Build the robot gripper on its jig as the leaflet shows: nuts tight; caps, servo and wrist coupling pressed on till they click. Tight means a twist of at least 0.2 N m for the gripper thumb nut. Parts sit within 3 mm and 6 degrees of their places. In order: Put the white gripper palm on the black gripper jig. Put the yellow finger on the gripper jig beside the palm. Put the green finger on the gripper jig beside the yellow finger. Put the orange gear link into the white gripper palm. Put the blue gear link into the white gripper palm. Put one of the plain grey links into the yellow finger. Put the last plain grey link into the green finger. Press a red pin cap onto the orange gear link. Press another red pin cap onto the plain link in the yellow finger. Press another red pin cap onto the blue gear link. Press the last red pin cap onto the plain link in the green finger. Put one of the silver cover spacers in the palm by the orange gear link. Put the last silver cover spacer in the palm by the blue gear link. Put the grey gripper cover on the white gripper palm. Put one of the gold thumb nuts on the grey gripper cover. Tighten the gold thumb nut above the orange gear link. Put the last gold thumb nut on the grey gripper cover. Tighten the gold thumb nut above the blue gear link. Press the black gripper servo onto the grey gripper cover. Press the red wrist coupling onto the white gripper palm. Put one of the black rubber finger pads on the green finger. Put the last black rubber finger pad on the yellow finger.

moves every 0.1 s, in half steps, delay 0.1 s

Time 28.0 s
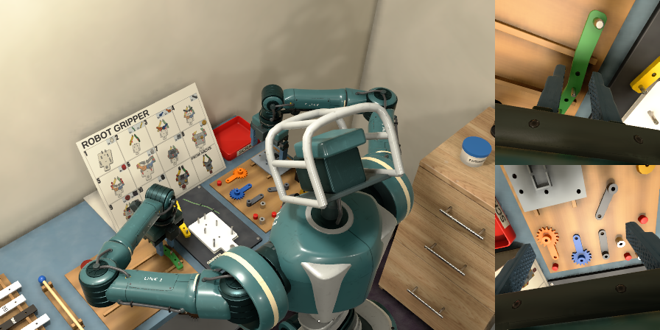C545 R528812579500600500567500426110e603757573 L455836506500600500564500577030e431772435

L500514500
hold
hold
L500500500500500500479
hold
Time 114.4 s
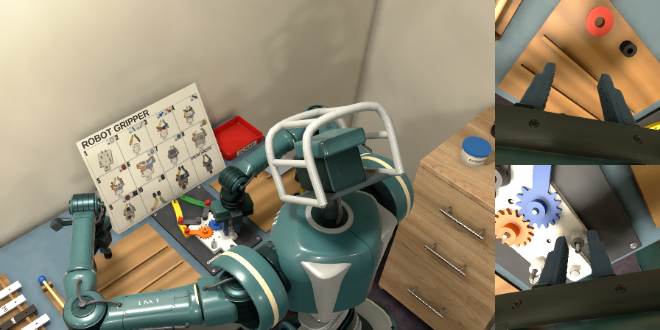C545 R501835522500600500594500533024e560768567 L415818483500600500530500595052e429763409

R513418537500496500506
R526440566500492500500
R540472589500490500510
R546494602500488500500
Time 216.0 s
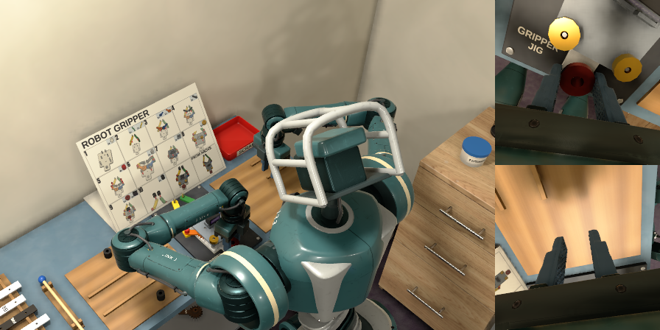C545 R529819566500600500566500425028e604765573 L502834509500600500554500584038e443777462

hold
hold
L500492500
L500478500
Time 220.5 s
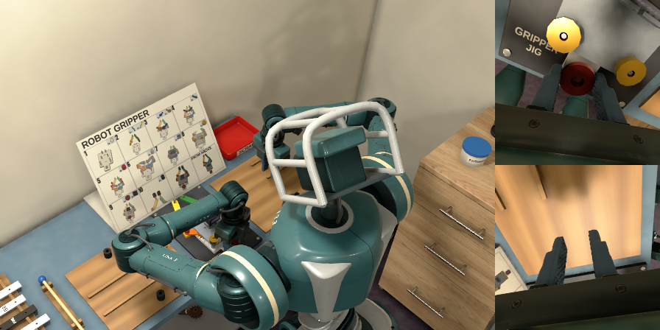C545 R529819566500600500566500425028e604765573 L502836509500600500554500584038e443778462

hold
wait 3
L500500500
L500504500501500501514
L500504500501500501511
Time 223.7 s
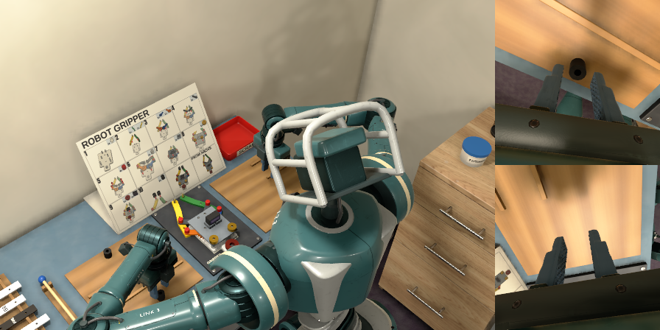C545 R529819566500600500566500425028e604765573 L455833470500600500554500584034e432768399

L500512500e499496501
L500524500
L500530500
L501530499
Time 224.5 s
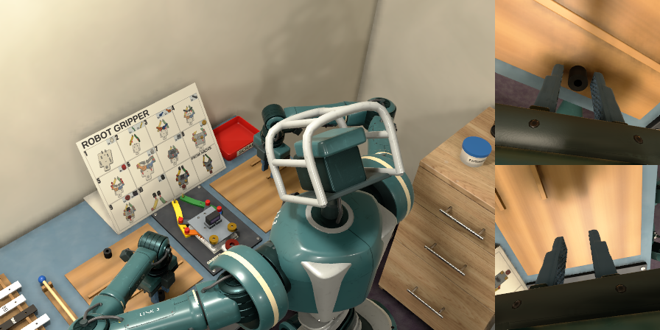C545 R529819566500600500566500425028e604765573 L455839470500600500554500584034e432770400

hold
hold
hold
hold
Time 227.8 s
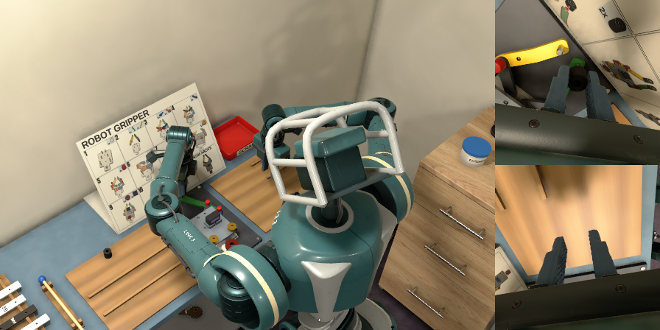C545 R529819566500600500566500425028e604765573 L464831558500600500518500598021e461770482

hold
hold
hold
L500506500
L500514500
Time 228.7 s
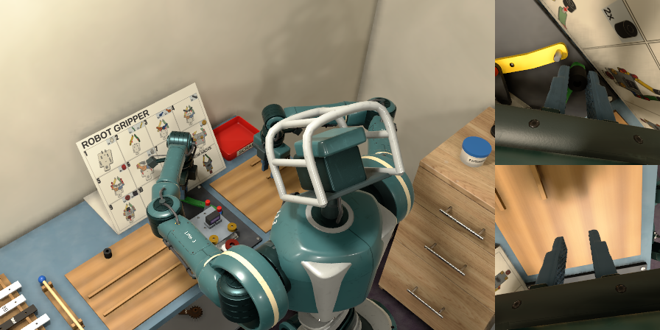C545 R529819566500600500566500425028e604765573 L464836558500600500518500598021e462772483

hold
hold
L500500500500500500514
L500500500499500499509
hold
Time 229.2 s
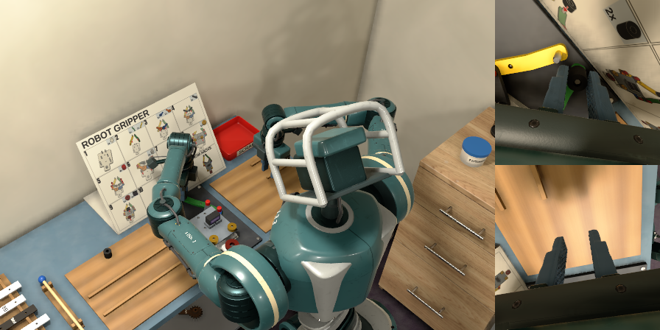C545 R529819566500600500566500425028e604765573 L464836558499600500518500598028e462773483

hold
L500488500
L500468500
L490446493
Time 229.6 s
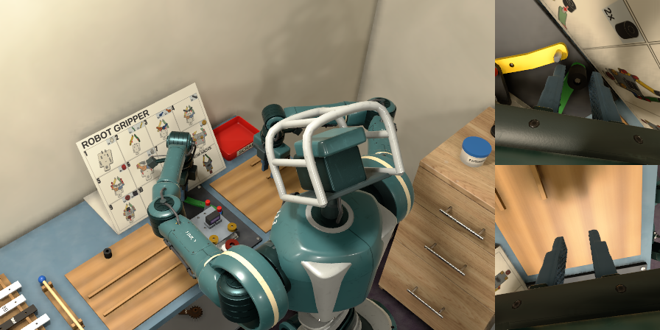C545 R529819566500600500566500425028e604765573 L464835558500600500518500598030e462772483

L477430478
L456438459
L437464436
L428490420500500500505
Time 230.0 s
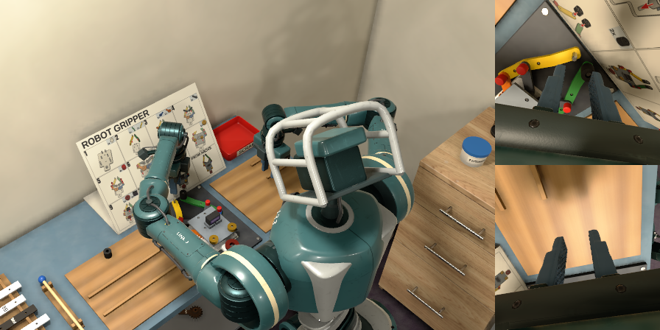C545 R529819566500600500566500425028e604765573 L458822551500600500518500598030e455766478

L425500417
L425504417
L425502417499500499497
L423502418
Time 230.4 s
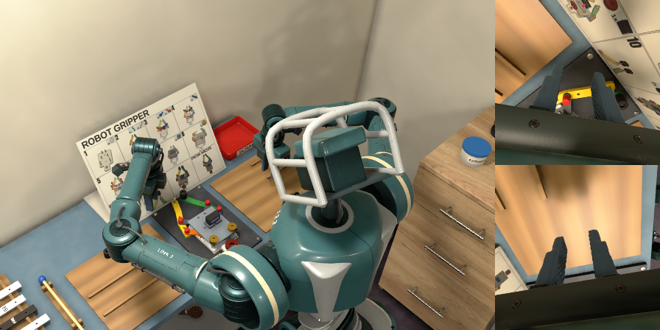C545 R529819566500600500566500425028e604765573 L442822534500600501518500598035e440766461

L423502418
L425502420
L428500420
L433512423
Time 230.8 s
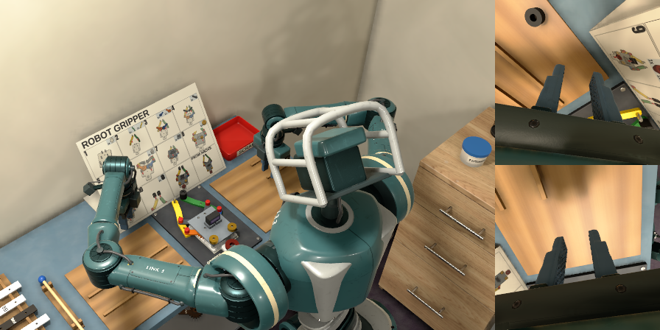C545 R529819566500600500566500425028e604765573 L426822517500600500518500598032e432766443

L439536432500500500505
L455552452
L478552477
L495536494499500501497
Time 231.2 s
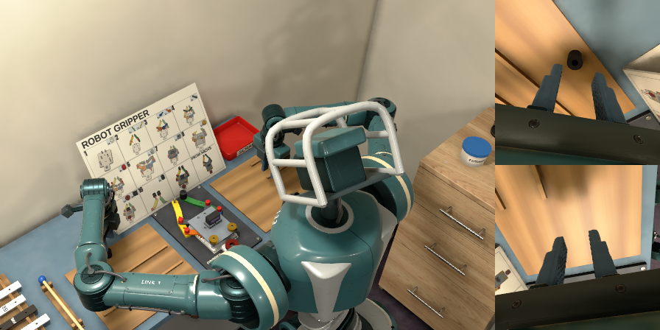C545 R529819566500600500566500425028e604765573 L415830504500600501518499598037e430768431

L500518500
hold
hold
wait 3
L499510501
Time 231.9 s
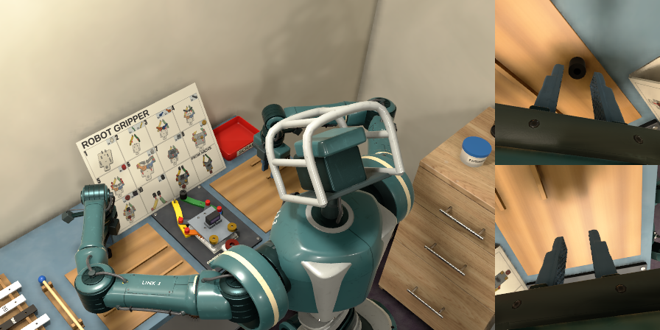C545 R529819566500600500566500425028e604765573 L415833504500600500518500598034e430770431

L497522500
L497530500
L497528500
L500518500
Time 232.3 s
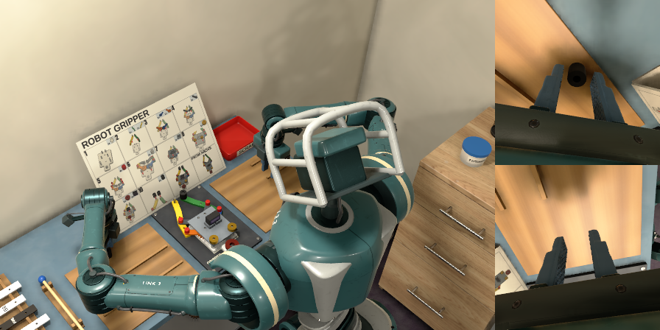C545 R529819566500600500566500425028e604765573 L414838504500600500517500598034e430772431

hold
L500500500
L500500500501500499478
hold
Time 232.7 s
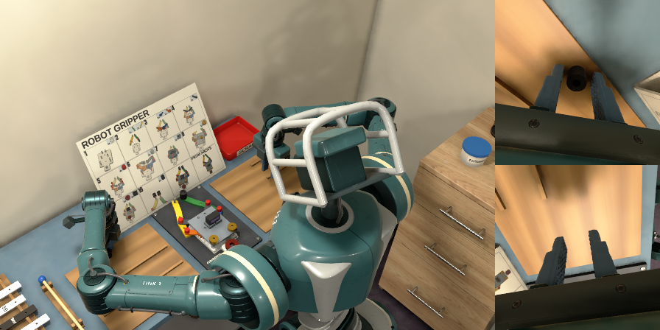C545 R529819566500600500566500425028e604765573 L414839504500600500518500598034e430773432

L499500499
hold
hold
hold
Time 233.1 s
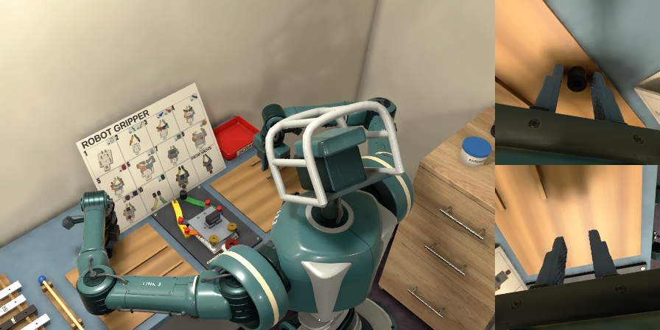C545 R529819566500600500566500425028e604765573 L414839504500600501518499598030e430773431

hold
hold
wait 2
L501482501
L503462506
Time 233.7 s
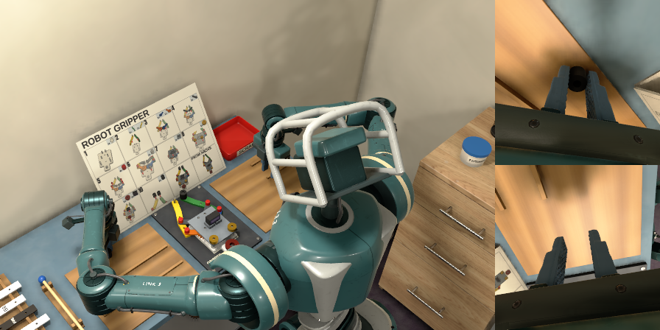C545 R529819566500600500566500425028e604765573 L414839504500600501518499598021e430773431

L515442519500496500500
L533434535500492500500
L552450555500488500500
L566476567500486500500
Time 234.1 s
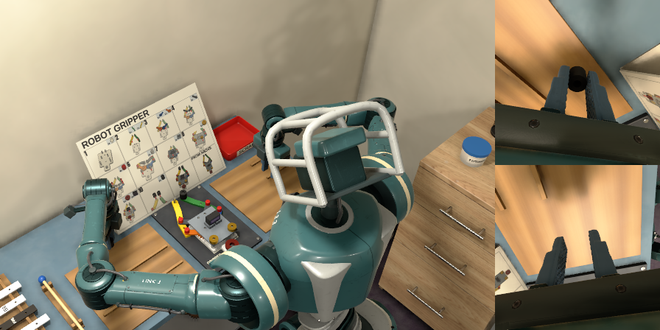C545 R529819566500600500566500425028e604765573 L418829508500600501515499599021e430769433

L574494576500482500500
L574498579500480500500
L574500579500478500500
L574502579500478500500
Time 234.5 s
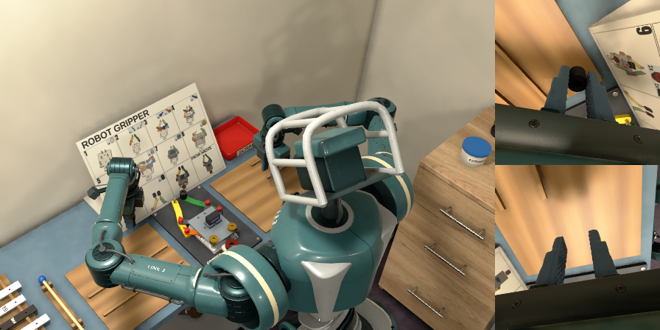C545 R529819566500600500566500425028e604765573 L432825523500600500502500600021e434768448

L574500579500480500500
L571500579500480500500
L570502577501482501500
L566506570501486501500
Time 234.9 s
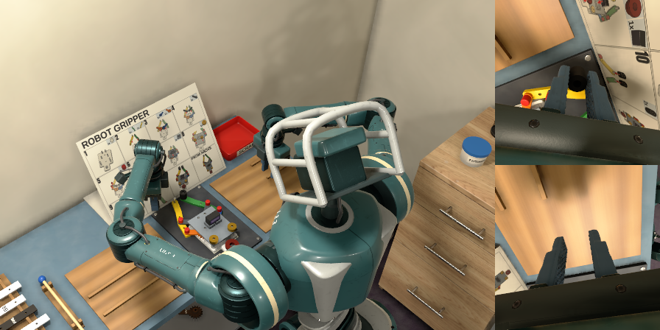C545 R529819566500600500566500425028e604765573 L447825540500600500487500599021e443769465

L549516553503490500500
L529522533501494499500
L511518514
hold
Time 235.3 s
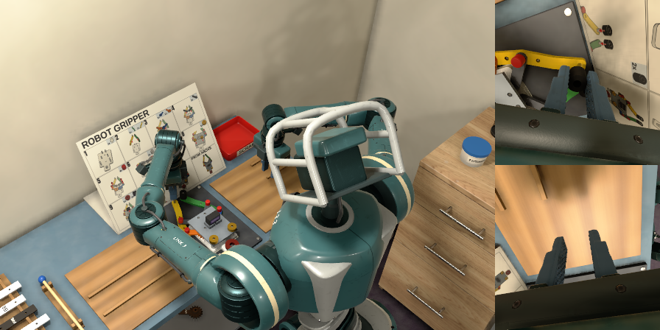C545 R529819566500600500566500425028e604765573 L458828551500600500479500598021e453770476

hold
L500500500
hold
L499506501
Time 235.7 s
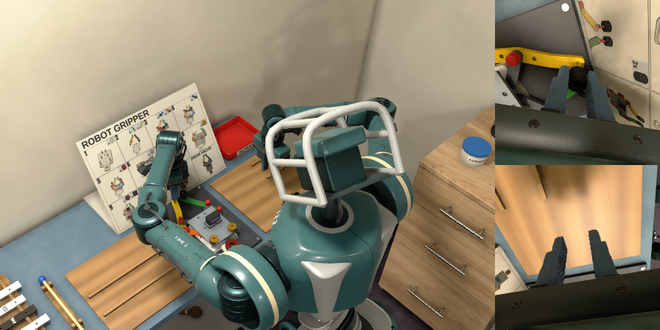C545 R529819566500600500566500425028e604765573 L458829552500600500479500598021e454770477

L496510501
L497514500
L500514500
hold
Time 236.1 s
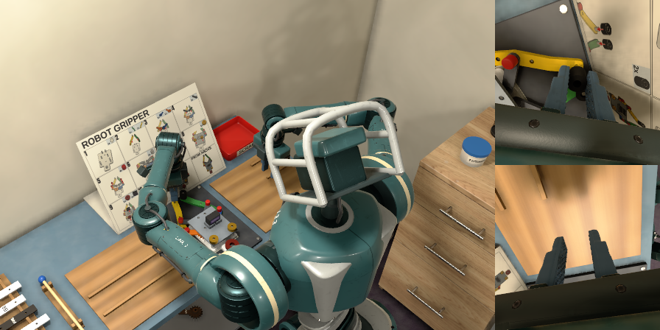C545 R529819566500600500566500425028e604765573 L458832552500600500479500598021e454771477

hold
hold
L500508500
L500516500
L500520500
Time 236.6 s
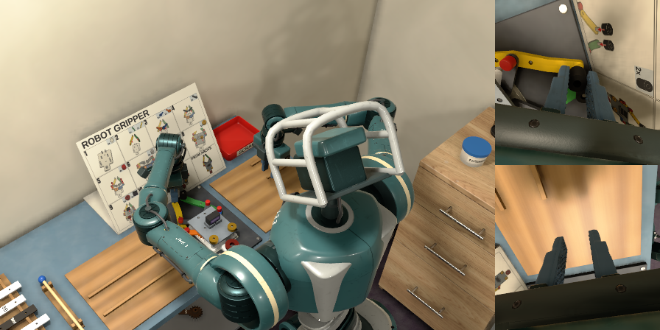C545 R529819566500600500566500425028e604765573 L458833552500600500479500598021e454772477

L500518500
L501512501
hold
L500500500
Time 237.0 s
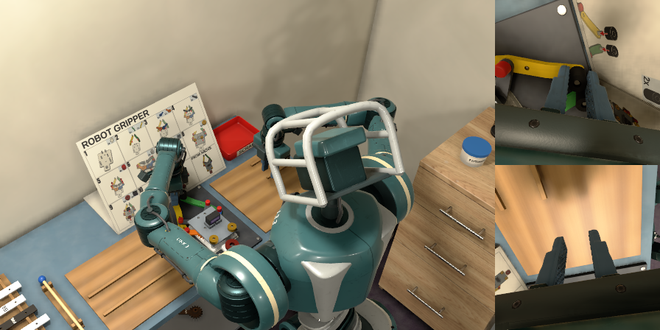C545 R529819566500600500566500425028e604765573 L458836552500600500479500598021e455774477

hold
L500500500500498500515
L500500500500498500509
hold
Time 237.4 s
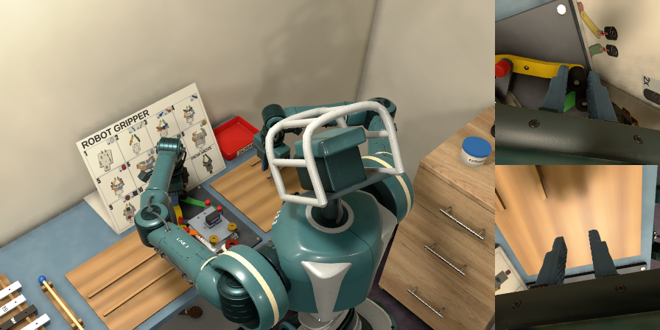C545 R529819566500600500566500425028e604765573 L458836552500600501478500598028e455774477

hold
L500498500
L500482500
L500462500
L500432500
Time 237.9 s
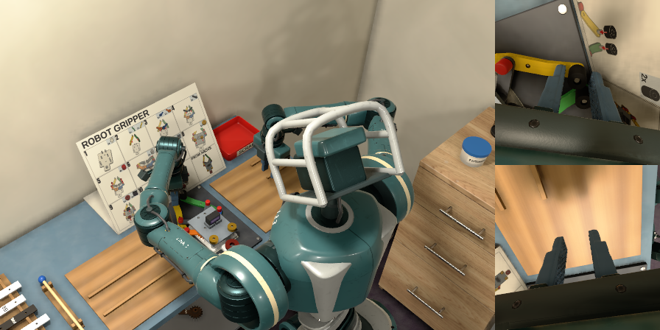C545 R529819566500600500566500425028e604765573 L458834552500600500478500598030e455773477

L499412496500500500505
L492408480
L486424459
L477450431
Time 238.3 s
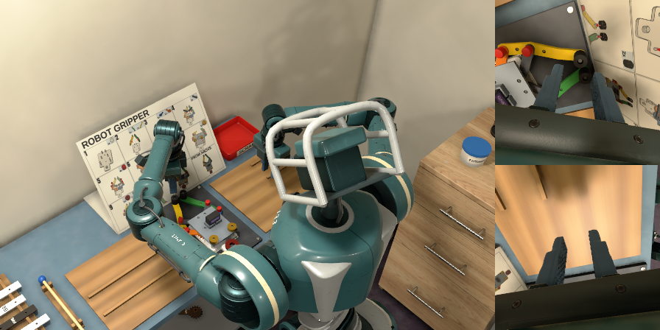C545 R529819566500600500566500425028e604765573 L457817549500600501478499598035e451765475

L473474410500500500504
L472492400
L474498399497500500503
L472502397
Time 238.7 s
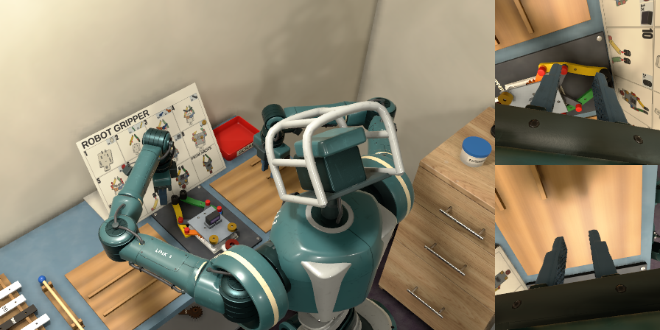C545 R529819566500600500566500425028e604765573 L452811531499600501478499598042e439763459

L472502397499500499503
L472506400
L475512411
L481522436
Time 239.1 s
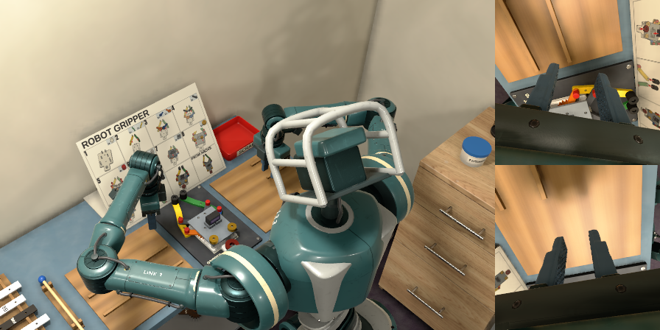C545 R529819566500600500566500425028e604765573 L446812510500600501478499598045e431764439

L490526463
L496518484
hold
L501502499
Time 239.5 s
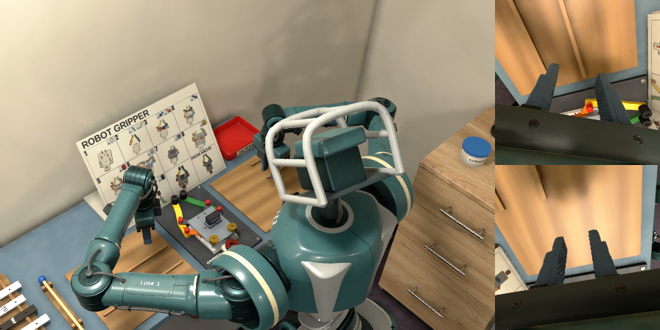C545 R529819566500600500566500425028e604765573 L444816503500600501478499598045e429765429

hold
L500500500
hold
hold
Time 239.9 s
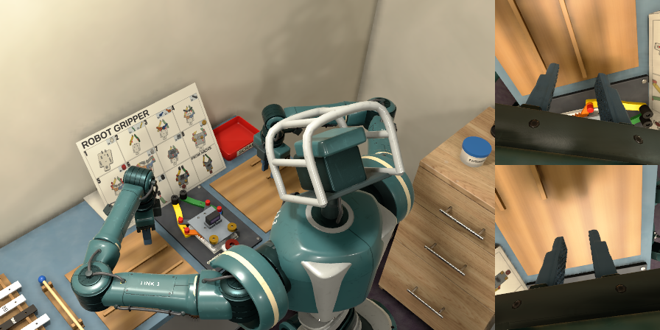C545 R529819566500600500566500425028e604765573 L444816503500600500478500598045e429766429

L500500500
hold
hold
hold
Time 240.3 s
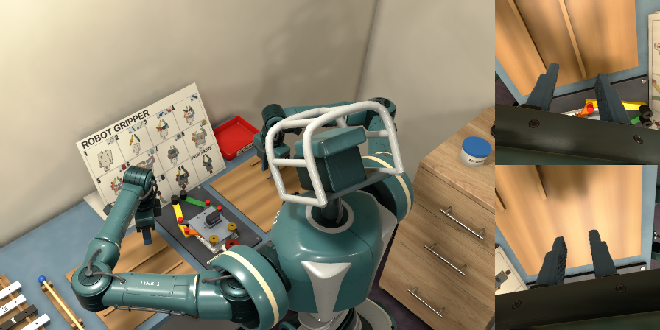C545 R529819566500600500566500425028e604765573 L444816503500600500478500598045e429766429

hold
hold
hold
hold
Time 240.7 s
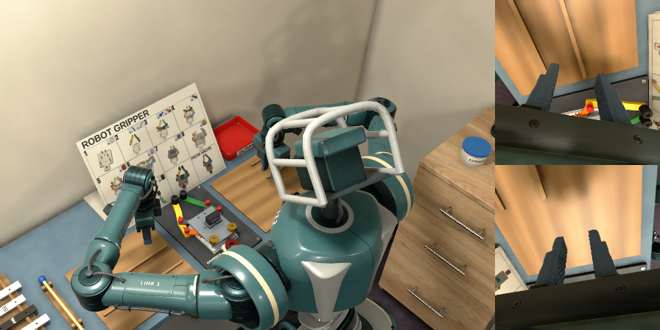C545 R529819566500600500566500425028e604765573 L444816503500600500478500598045e429766429

done
